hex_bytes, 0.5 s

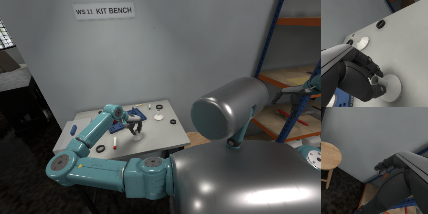R 570 393 573, 0 100 0, -7 0 100, 96, tips 15 -12 123, 21 106 124, 4 106 125. L -164 563 634, 0 100 0, -59 0 -81, 14, tips 15 -29 124, 24 -58 126, 6 -59 126. Base. Camera 616, -2 53 85, 100 4 0

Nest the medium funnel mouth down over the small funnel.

8008008008008008000008008008008008008008008008007FC8076EA800800800FFF7FB7FE7FF800800800800800800800800800
